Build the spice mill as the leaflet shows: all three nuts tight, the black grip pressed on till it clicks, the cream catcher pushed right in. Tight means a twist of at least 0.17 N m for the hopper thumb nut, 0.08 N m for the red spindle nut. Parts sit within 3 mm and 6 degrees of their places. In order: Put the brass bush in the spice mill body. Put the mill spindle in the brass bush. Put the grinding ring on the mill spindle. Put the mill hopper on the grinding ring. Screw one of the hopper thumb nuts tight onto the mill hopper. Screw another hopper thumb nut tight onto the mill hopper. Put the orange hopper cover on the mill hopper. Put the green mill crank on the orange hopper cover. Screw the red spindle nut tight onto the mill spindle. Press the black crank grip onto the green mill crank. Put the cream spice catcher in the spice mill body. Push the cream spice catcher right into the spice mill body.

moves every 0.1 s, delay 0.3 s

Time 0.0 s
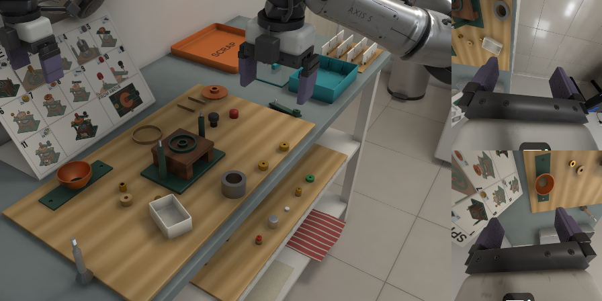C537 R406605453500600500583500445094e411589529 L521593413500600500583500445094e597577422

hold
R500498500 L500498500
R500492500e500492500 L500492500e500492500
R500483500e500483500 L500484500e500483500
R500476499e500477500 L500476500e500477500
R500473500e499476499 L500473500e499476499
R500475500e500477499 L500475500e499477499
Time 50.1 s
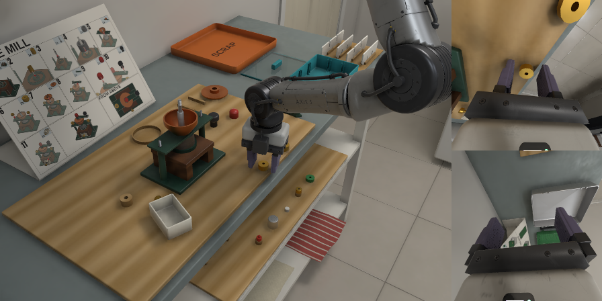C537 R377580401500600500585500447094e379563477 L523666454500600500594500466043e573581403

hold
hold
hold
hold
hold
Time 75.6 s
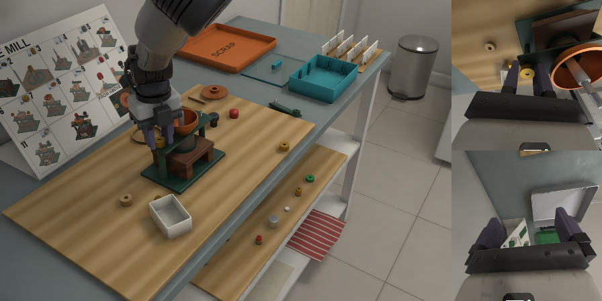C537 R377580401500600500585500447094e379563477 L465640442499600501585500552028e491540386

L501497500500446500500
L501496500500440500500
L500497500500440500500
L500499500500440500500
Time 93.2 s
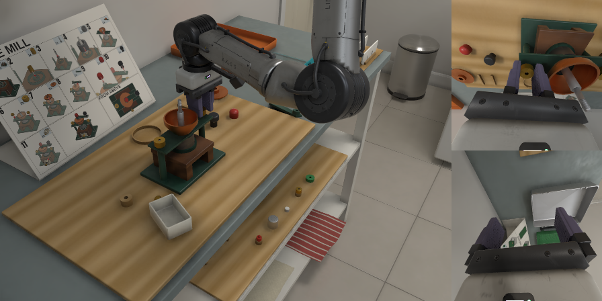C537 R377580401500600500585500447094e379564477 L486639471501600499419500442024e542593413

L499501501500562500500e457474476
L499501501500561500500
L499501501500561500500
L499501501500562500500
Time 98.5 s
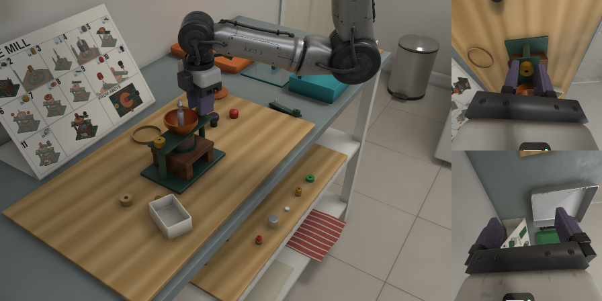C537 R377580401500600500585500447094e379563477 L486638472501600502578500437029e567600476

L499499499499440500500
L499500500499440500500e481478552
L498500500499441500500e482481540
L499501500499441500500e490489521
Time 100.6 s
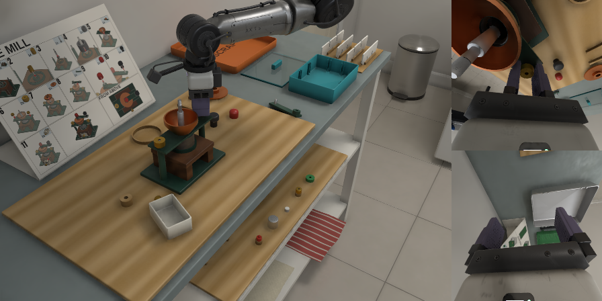C537 R377580401500600500585500447094e379563477 L486639472499600499489500599024e558587510

L500501500500561500500
L500501500500562500500e510518441
L500501500500561500500
L500501500500561500500e501512442
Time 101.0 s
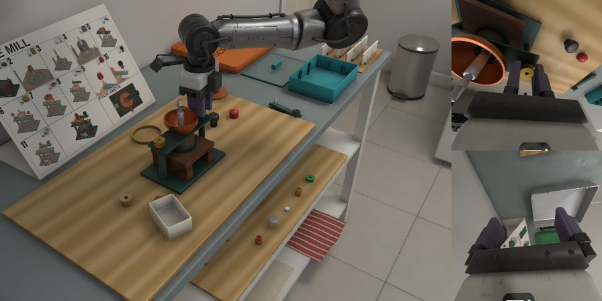C537 R377580401500600500585500447094e379563477 L486640472499600500562501579024e566596490

L499501500500561500500
L499501500500561500500e493506443
L499501500500561500500
L499501500500561500500
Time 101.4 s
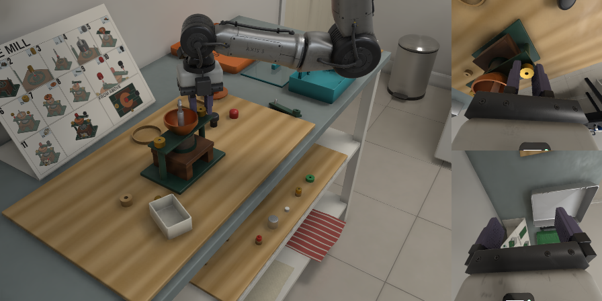C537 R377580401500600500585500447094e379564477 L486640472500600501600500503024e567601467

L499501500500561500500e484499449
L499501500500561500500
L499501500500561500500
L499501500500561501500e477492455
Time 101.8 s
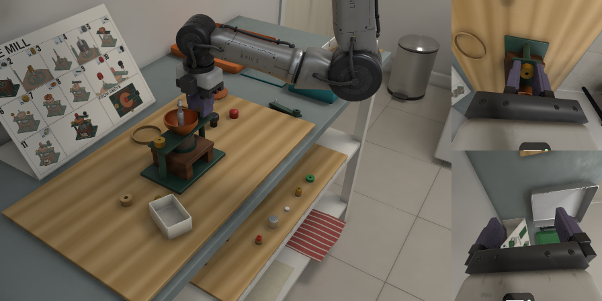C537 R377580401500600500585500447094e379563477 L486640472501600501567500426024e563602445

L499501500500561501500
L499501500500561500500
L499501500500561500500
L499501500500561500500e466483463
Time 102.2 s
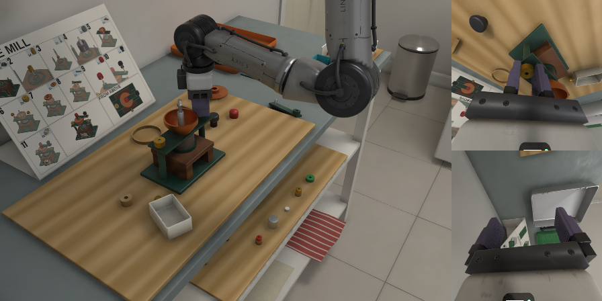C537 R377580401500600500585500447094e379563477 L486640472501600500497500400024e556600431

L499501500500561500500
L499501501500561500500
L499501501500561500500
L499501501500561500500
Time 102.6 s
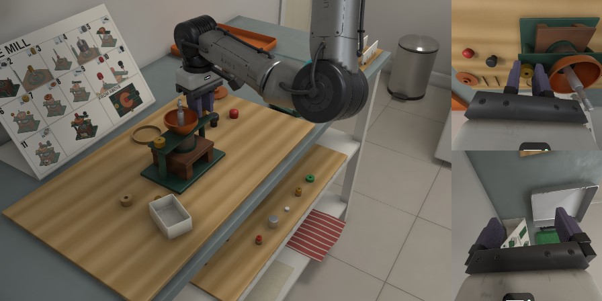C537 R377580401500600500585500447094e379563477 L486640471501600500415501447024e541592411

L499501501500562500500
L499501501500561500500
L499501501500561500500
L499501501500561500500
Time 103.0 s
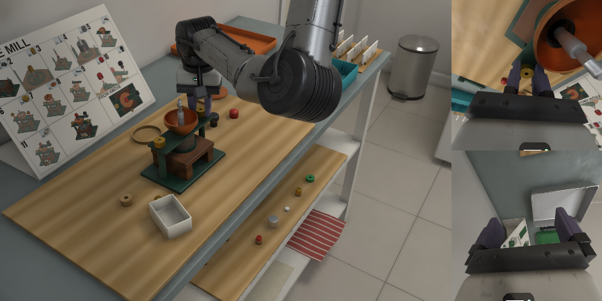C537 R377580401500600500585500447094e379563477 L486640471500600499405500531024e525583401

L499501501500561500500
L500501501500561500500
L500501500500560500500e465475501
L500501500500561500500e478484502
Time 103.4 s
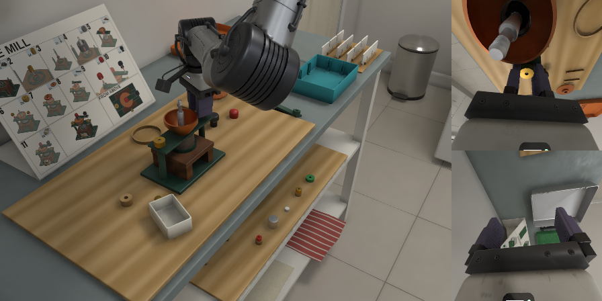C537 R377580401500600500585500447094e379563477 L486640472499600499453500588024e511574397

L499501500500561500500e487490501
L499501500500561500500e478484505
L499501500500561500500e470478508
L499501500500561500500e469477510
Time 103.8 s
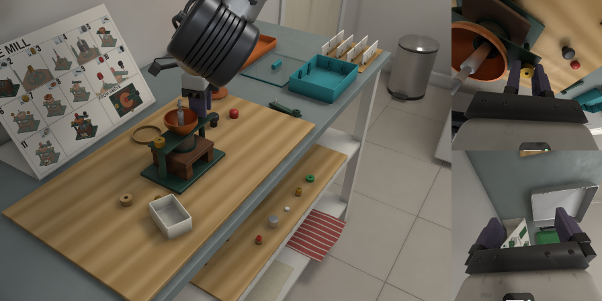C537 R377580401500600500585500447094e379563477 L486640472499600500538500593024e497564396

L499501500500555500500e473479511
L499501500500534500500
L499501500500513500500
hold
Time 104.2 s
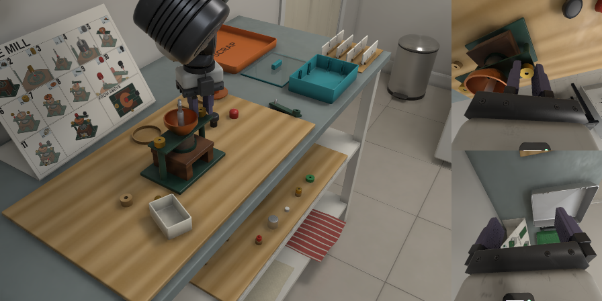C537 R377580401500600500585500447094e379564477 L486640472500600501595500531024e486556399

hold
L499501500500500500514
L499501500500500500505
hold
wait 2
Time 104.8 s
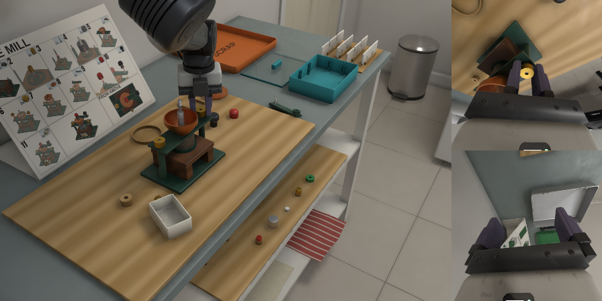C537 R377580401500600500585500447094e379563477 L486640472500600501599500511024e481552401

hold
L499499500500494500500
L500497501500473500500e523517489
L500496500500452500500
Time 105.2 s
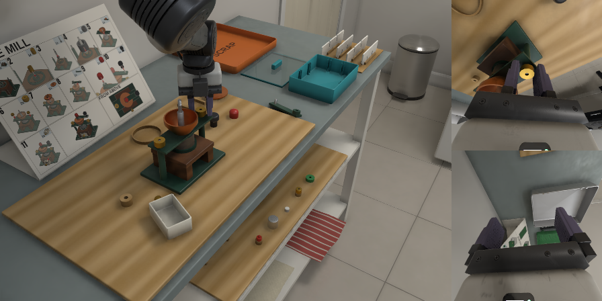C537 R377580401500600500585500447094e379563478 L486640472500600501599500511028e481552401

L501496498500441500500e551537485
L500497499500439501500e563545491
L501498500500439500500
L502500500500439500500e554537507
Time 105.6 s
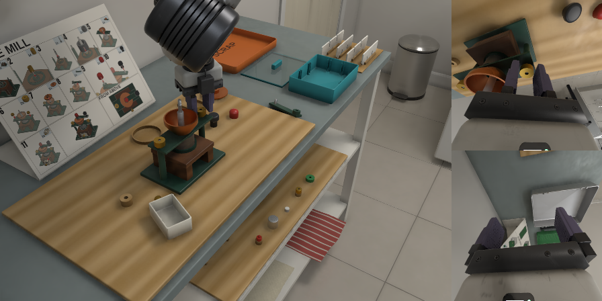C537 R377580401500600500585500447094e379563478 L486639472500600501583500555029e490558398

L500501500499440500500
L500501500499440500500
L500500500500440501500
L500500500500439501500
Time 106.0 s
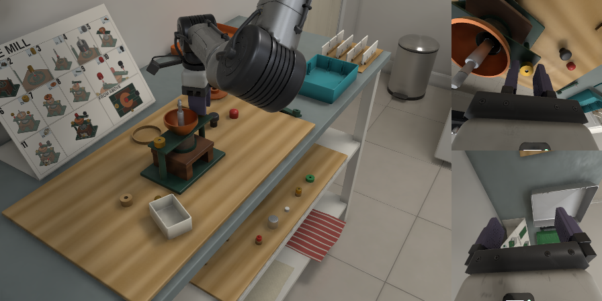C537 R377580401500600500585500447094e379563477 L486638472499600500509500600029e513575396

L501500500500441500500e534522522
L500500501500442500500
L500500500500441500500
L500501501500440500500
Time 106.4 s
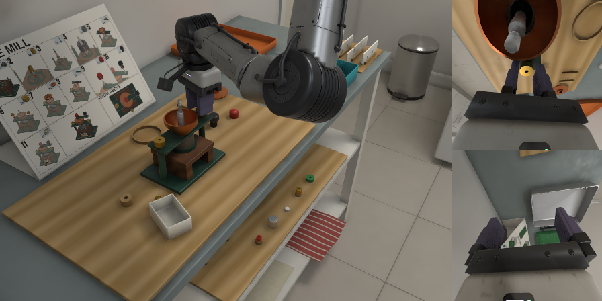C537 R377580401500600500585500447094e379563477 L486638472500600500429500571029e531586404

L500501501499440500500
L500500500499440500500
L500500500500440500500
L500500500500440500500
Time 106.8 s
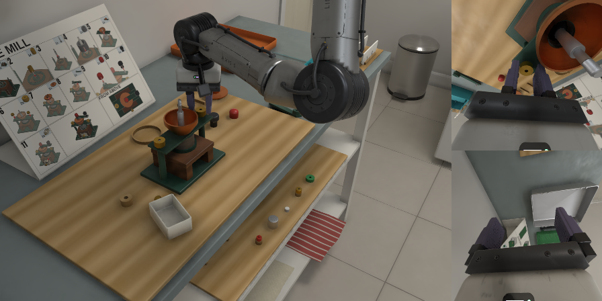C537 R377580401500600500585500447094e379564477 L486638472500600500400500492029e545595415

L500500501499440500500
L500500501499440500500
L500500501500442500500
L499500500500444500500
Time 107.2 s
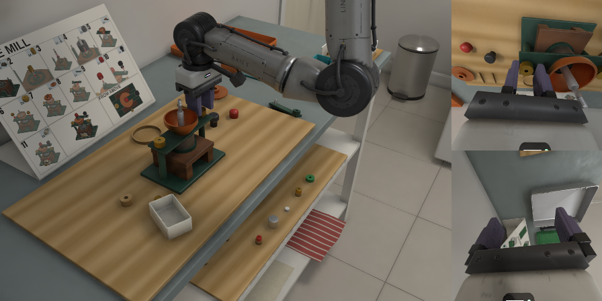C537 R377580401500600500585500447094e379564477 L486638471501600500452501412029e559601437

L499500500499443500500e512499554
L499500501499442500500
L500500502499441500500
L499500500499440500500
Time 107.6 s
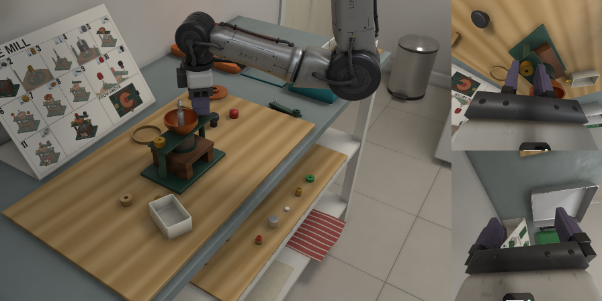C537 R377580401500600500585500447094e379563477 L486638471501600501534501406029e565602458

L499499500499440501500
L499499500499440501500e495485556
L499501501500439500500
L498503500500439500500e485480554
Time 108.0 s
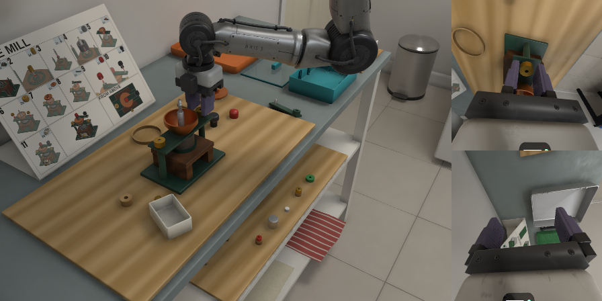C537 R377580401500600500585500447094e379563477 L486638471501600501590500456029e567600476

L499504501499440500500
L499503500499442500500e484482537
L500503500499460500500e492491517
L499501499499483500500
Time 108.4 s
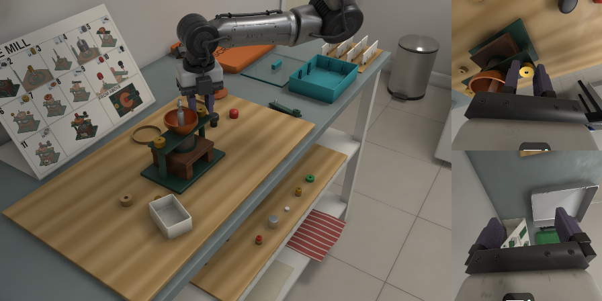C537 R377580401500600500585500447094e379563477 L486639472500600501586500552029e560590505

hold
hold
L500500499500501501486
L500500499
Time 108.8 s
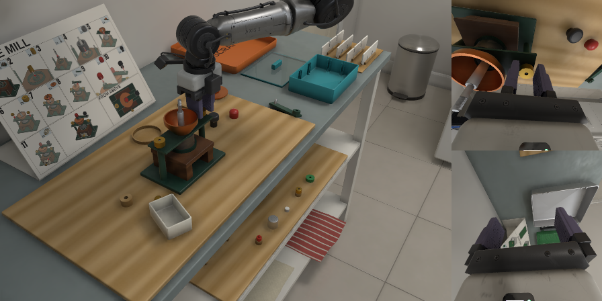C537 R377580401500600500585500447094e379563477 L486640472500600500562500579029e558587510

L500500500500500500500
hold
L500500501500501500500
L499500501500519500500
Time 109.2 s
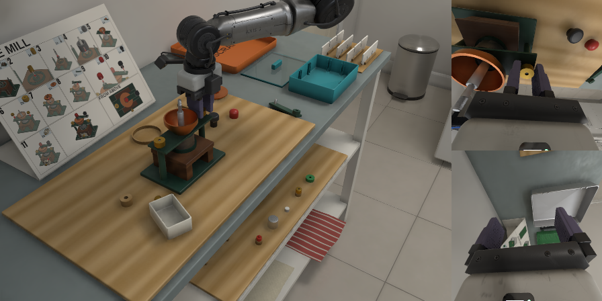C537 R377580401500600500585500447094e379563477 L486640472499600500562500578023e558588510

L499500501500543500500e517519462
L500500500500556500500
L500500500501560500500e516522444
L500500500501560500500
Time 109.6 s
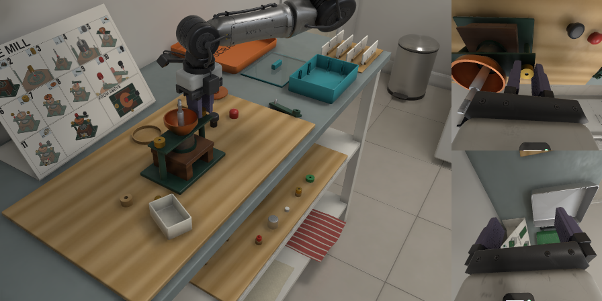C537 R377580401500600500585500447094e379563477 L486640472499600500575500566023e559589508

L500500500500560500500
L499500500500560500500e503512443
L499500500500560500500
L499500500500560500500
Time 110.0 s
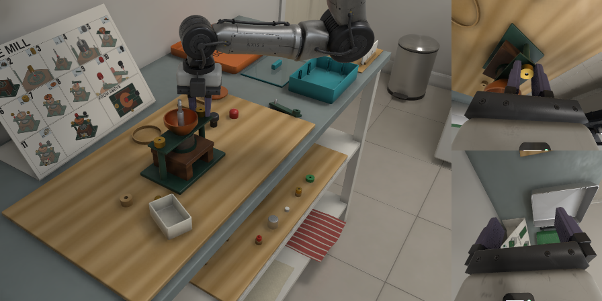C537 R377580401500600500585500447094e379564477 L486640472500600501599500485023e566598486

L499500500500559500500
L499500500500559500500e488502446
L499500500500560500500
L499500500500560500500
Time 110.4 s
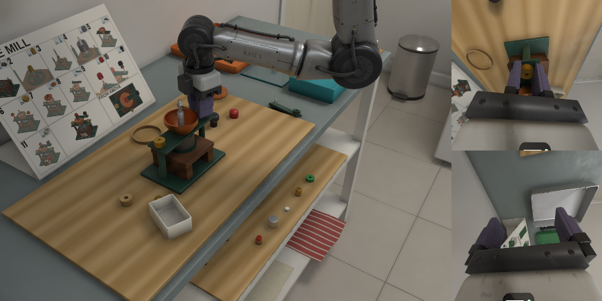C537 R377580401500600500585500447094e379563477 L486640472501600500543500410023e566602457

L499500500500560500500
L499500500500560500500
L499500500501560500500
L499500501501559500490
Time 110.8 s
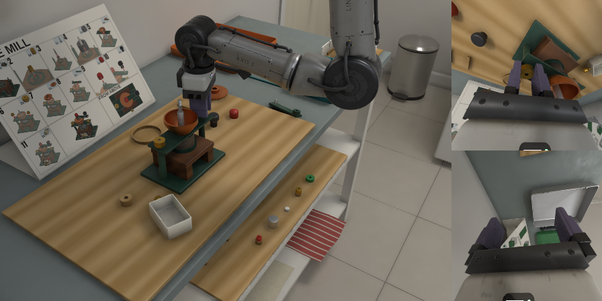C537 R377580401500600500585500447094e379563477 L486640472501600500469500405023e561601441

L499500501500559500500
L499500501500560500500
L499500501500560500500
L499500501500559500500
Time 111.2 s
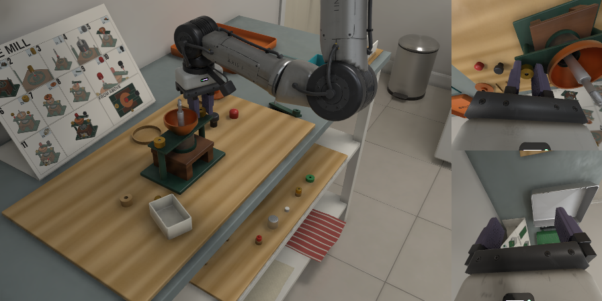C537 R377580401500600500585500447094e379563477 L486640471501600499408500462023e552598424

L499500501500559500500
L499500501500560500500
L499500501500560500500
L500500501500559500500
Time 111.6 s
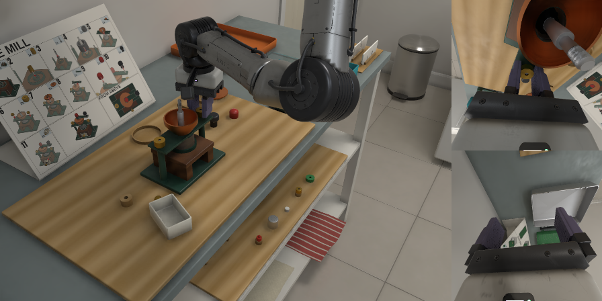C537 R377580401500600500585500447094e379563477 L486640471500600499411500546022e539591410

L500500501500559500500
L500500501500559500500
L500500500500559500500
L500500500500559500500
